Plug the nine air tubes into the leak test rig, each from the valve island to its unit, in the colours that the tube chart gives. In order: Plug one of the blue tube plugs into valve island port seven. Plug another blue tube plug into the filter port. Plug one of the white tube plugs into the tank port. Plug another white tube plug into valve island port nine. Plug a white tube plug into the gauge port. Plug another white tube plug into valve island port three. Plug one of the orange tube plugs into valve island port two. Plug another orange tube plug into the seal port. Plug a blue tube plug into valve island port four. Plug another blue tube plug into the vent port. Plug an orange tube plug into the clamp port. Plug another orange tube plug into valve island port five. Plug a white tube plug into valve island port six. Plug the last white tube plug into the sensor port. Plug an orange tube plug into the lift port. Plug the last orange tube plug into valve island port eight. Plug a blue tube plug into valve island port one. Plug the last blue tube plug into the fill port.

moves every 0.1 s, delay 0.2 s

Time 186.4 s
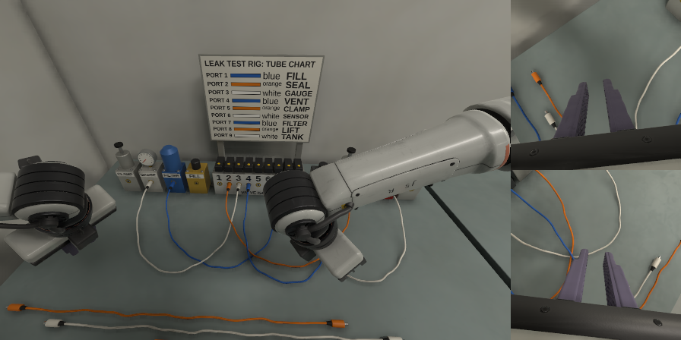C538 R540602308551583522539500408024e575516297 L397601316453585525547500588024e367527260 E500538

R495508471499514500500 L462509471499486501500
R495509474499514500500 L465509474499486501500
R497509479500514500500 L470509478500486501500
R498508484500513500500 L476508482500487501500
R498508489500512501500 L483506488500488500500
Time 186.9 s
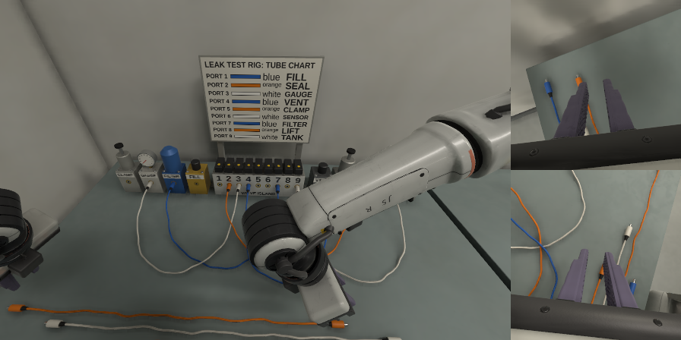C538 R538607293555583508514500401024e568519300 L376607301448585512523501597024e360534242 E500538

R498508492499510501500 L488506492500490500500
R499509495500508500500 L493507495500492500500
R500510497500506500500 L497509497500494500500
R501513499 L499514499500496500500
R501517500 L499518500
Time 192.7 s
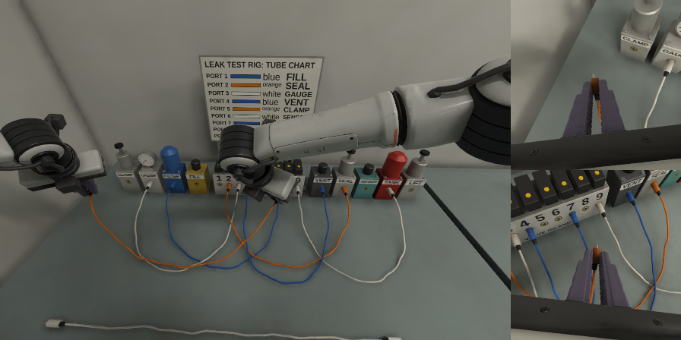C538 R510600353529584547586499448012e558518300 L385599360469583546590510543011e369529264 E500538

R483510517501483501500 L507510514500516501500
R485511518500484501500 L507510515499516502500
R488511518500484500500 L508510515499516502500
R490510517500485500500 L507511515500515501500
R493510516500486501500 L504511515500513501500
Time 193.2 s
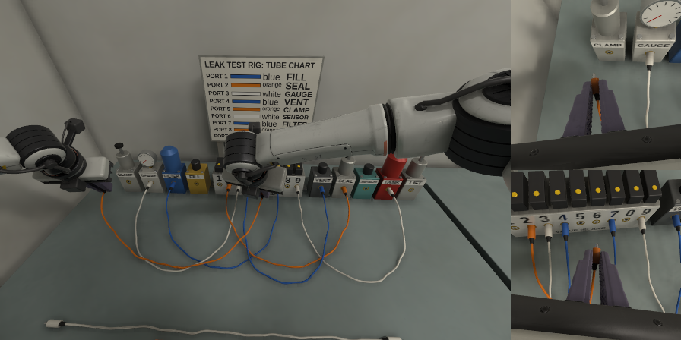C538 R501606363513584553597499477012e558523301 L389605368482584552598513514011e370531266 E500538

R495509516500488501500 L503511514500511501500e506500509
R497511514500492500500 L503512514500508501500
R499512514 L501511514
R499513513501499500500 L501512513500501500500
R499513511 L502512511
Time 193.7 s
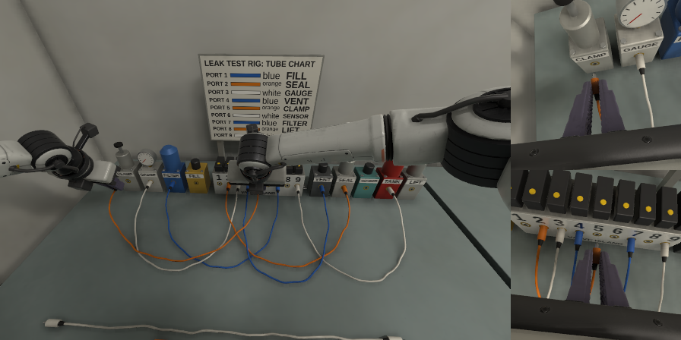C538 R498611371503584554600500495012e559527302 L391610376490583554599515496011e373532271 E500538

R500508506 L501507506
R501503502 L500502502
L500500500
hold
R500500500
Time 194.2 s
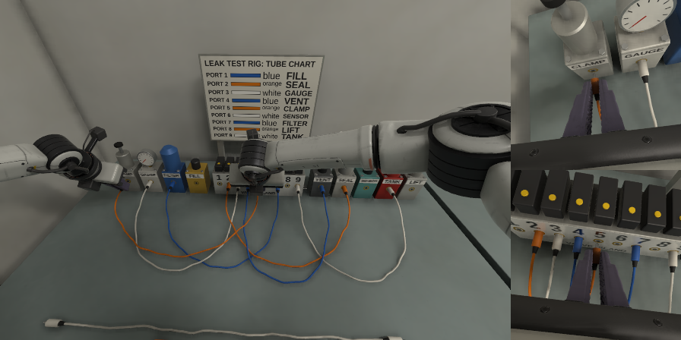C538 R498614375503583555600500495012e557531302 L392614379490583554599515496011e376534274 E500538

R500500501
R501500502
R501500503 L500500502
R501500505 L499501504
R500500505 L499502505
R501501506 L499502505
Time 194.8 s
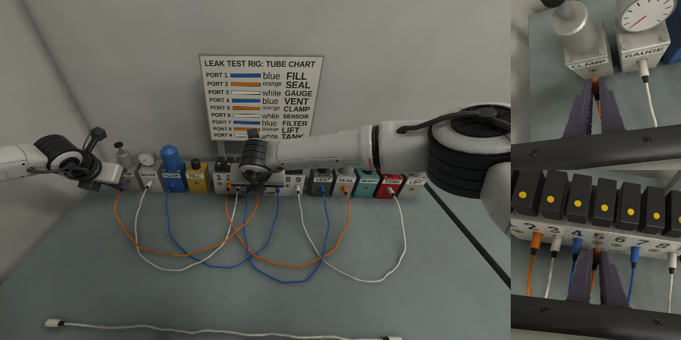C538 R498614376503583555600500495012e557531302 L392614380490583554599515496011e376534274 E500538

R501501508500500500500 L499501506
R501501509 L499501507
R501500510 L500500508
R501499510 L500500509
L500500510
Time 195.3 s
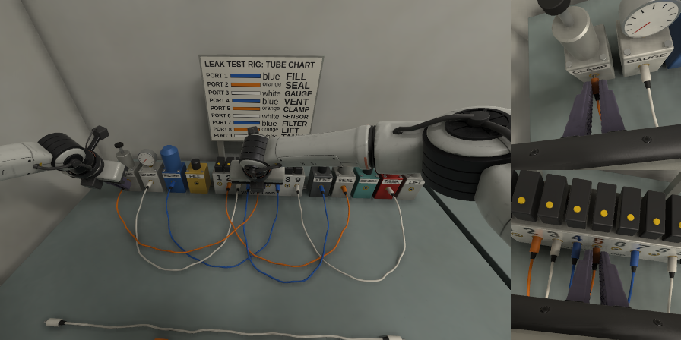C538 R498614378503584554600500495012e556532303 L391614382490584554599514496011e378534277 E500538

hold
L500499508
hold
hold
R500499504 L500500504
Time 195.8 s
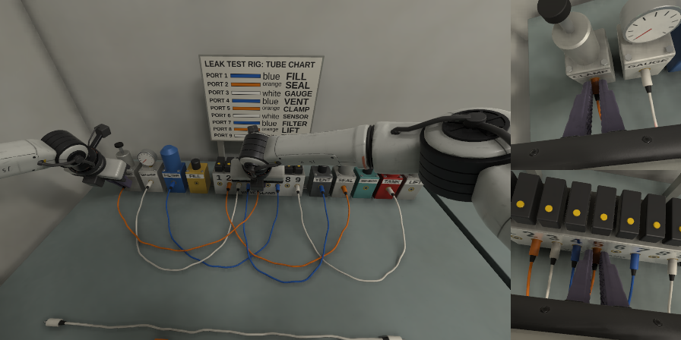C538 R498614378503584554600500495012e556532303 L392614384490584553599515496011e379535278 E500538

R500499502 L500500503
R500499500 L500500501
R500499499 L499501499
hold
hold
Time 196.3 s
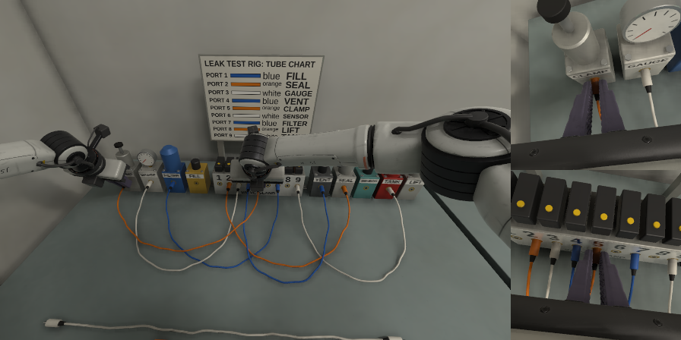C538 R498614378503584555600500495012e556532302 L392614383490584554599515496011e378534276 E500538

R500500499500500500514 L500501499500500500514
R500500499500500500508 L500500499499500500509
hold
hold
R500500499 L500500500
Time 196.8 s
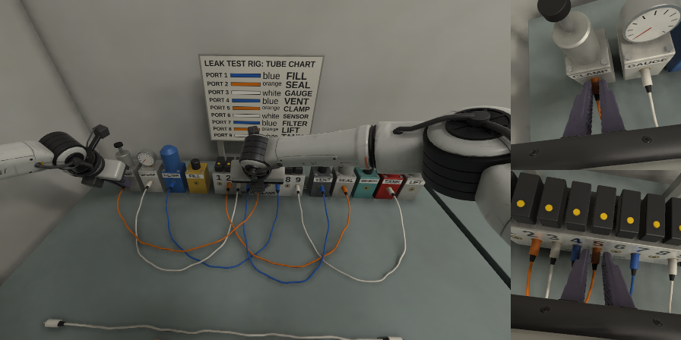C538 R498614378503584555600500495026e557532302 L391614383490584554599515496025e378534276 E500538

hold
R500500500
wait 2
R500493496 L501492496
R500485492 L502484492
R500479489e506481498 L502480488
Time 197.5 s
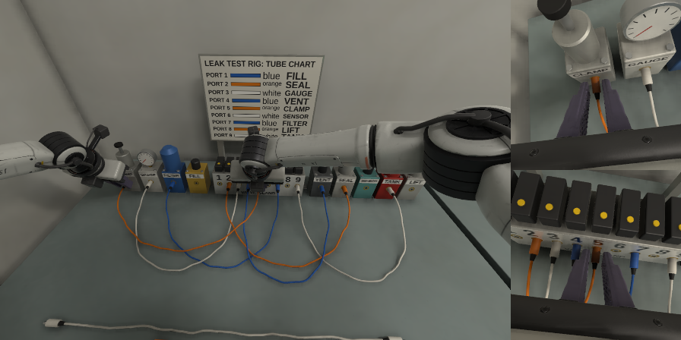C538 R499614377503584555600500495020e557531302 L391614382490584554599514496020e377534276 E500538

R500479487500501500500 L502481486500499500500
R501484485500504500500 L501485485501496500500
R502490482500507500505 L500490483501493500504
R505492478500511500500 L500493479500489499500
R510492475500514500500 L501493475500486499500
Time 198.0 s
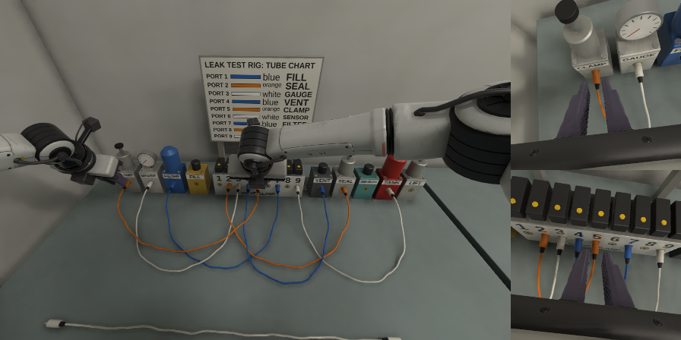C538 R499605370504583555600500492020e559523301 L392605375488583554599515500020e372530269 E500538

R516493471499516499500 L501494471501484499500
R522494468499517499500 L501495468501484499500
R527495466500517500500 L500496467501483499500
R531496466500517500500 L500496468501483498500
R533497466499518500500 L501497468501483498500
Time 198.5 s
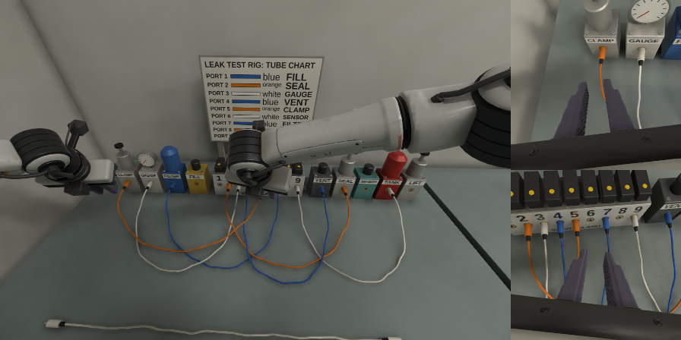C538 R507601355520583552593500464025e562517300 L392602360475582551595512527024e369530263 E500538

R534499466499518500500 L501498467500482499500
R534500465499518499500 L501499467500482499500
R533500464499518499500 L502499466500483499500
R530501464499518499500 L501500465500483499500e499497498
R528503464499518500500 L500500465501482499500
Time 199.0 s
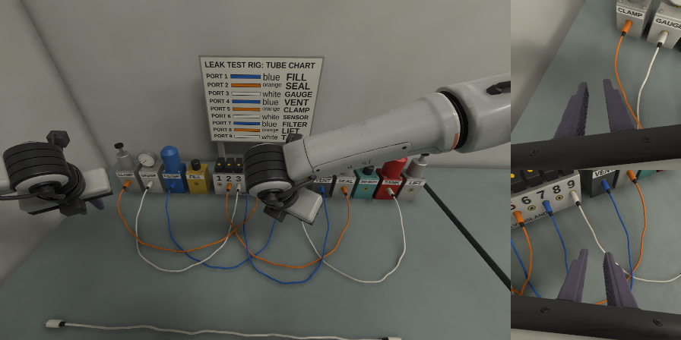C538 R525600336535583543577500436025e571514298 L393600341462582542582509557024e367530260 E500538

R528504462499518500500e511497496 L501501464501482499500
R529503459499517499500 L502502462500483498500
R530504456499517499500 L502503460500483498500
R531507454499518500500 L503504458501483499500
R530507454499518500500 L504506457500482499500
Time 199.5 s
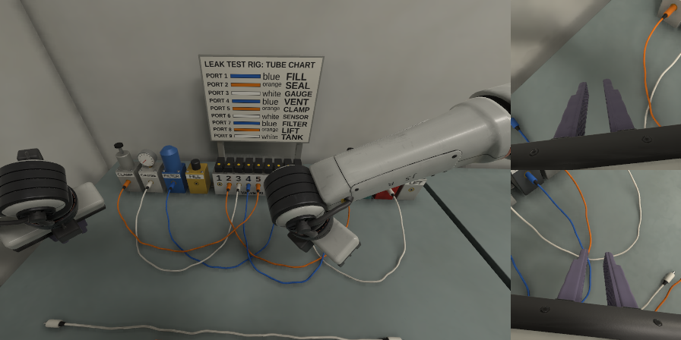C538 R541601314547583529553500415025e578513295 L393600321452583530559505580024e366530258 E500538

R528506456499518499500 L503506458500482499500e500500500
R526507460499518499500 L502507461501482499500
R523509465499517500500e514505496 L501508466501483499500
R519510472500517500500 L501510472500484498500
R515510479500516500500 L501511478500484498500
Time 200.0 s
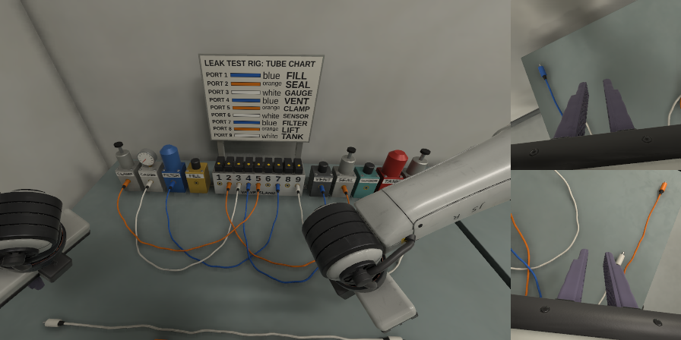C538 R556604291554584512522500402025e588515293 L395603298447583515530502595024e366531257 E500538

R509510486499514500500 L501511485500486499500
R505510491499512500500 L501512492500488499500
R502514496 L501515497500493499500
R501518500500502500500 L500518499
R500520501 L500520500500500500500
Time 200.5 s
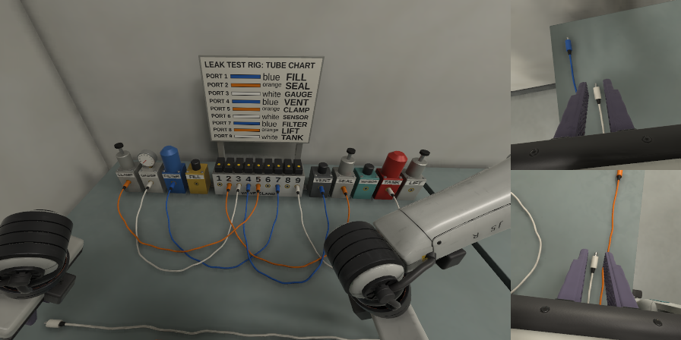C538 R562611282555584498496500400025e591520292 L395610289446584502505501600024e366534259 E500538

R500518501500500500500 L500519501
R500510501 L500511501
R499503500
L501500500
R500500500
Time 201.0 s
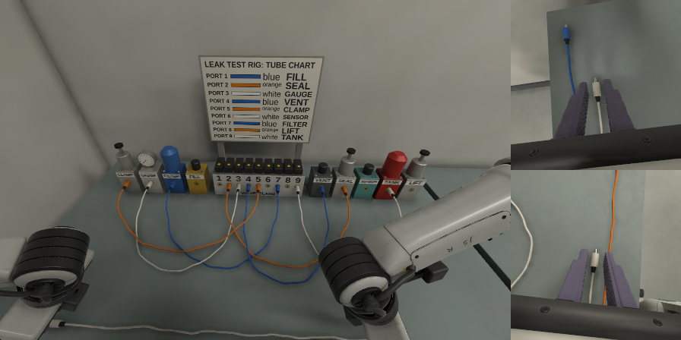C538 R562619282555583497495500400025e590525294 L395618289446584501504501600024e367537261 E500538

L500500500
R500502500 L500502499
R500504500 L500504499
R500506501 L501505499500499500500
R500507501 L501506499
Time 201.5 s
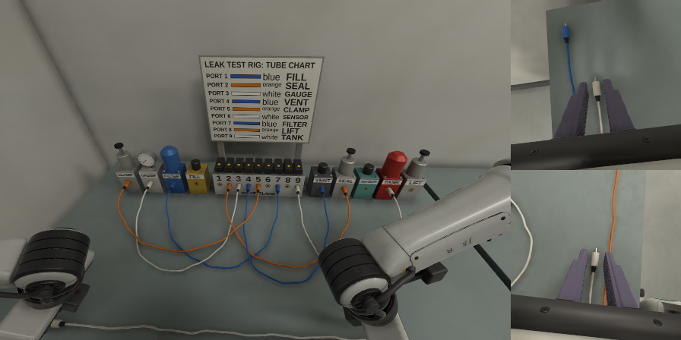C538 R562620282555584497495500400025e590526294 L396619289447584502504501600024e367537262 E500538

R500508501 L500507500
R500508501500501500500 L500507500
R500506502 L500506500
R501505503 L500506501
R500505502 L500506501
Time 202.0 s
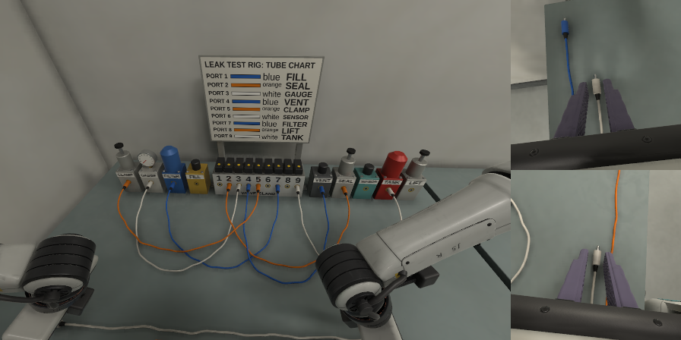C538 R562623283555583497495500400025e589528295 L396623289446584501503501600024e368538263 E500538

R500504501 L500504500
L500502499
R500501500
L500500500
hold
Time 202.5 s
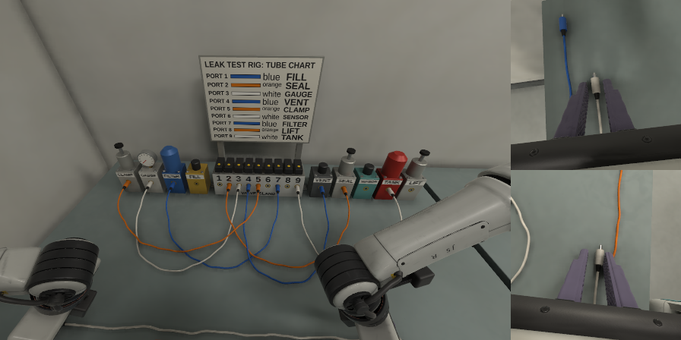C538 R562625284555584497495500400025e589529295 L396624289446584501503501600024e368539263 E500538

hold
L499501500
R501501500500500500476 L498502500500500500476
hold
hold
hold
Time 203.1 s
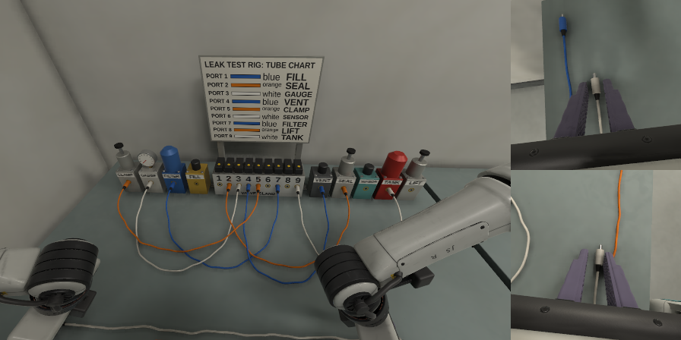C538 R562625284555584497495500400024e589530295 L395625289446584501503501600024e368539263 E500538

hold
hold
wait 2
R499494501 L499493501
R498487501500499500500 L500486501
R497482501 L501481501
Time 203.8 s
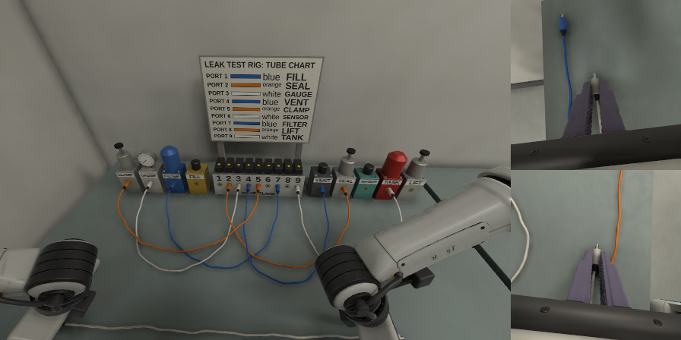C538 R562625284555584497495500400011e589529295 L395625289447584501503501600011e368539262 E500538

R497480501500499500500 L502479502500501501500
R498481502500498500500 L504481504500503500500
R499483504500496500500e500485497 L505483506500504500500
R501483509500493499500 L508484510500506500500
R503483514500490499500 L512485516500509501500
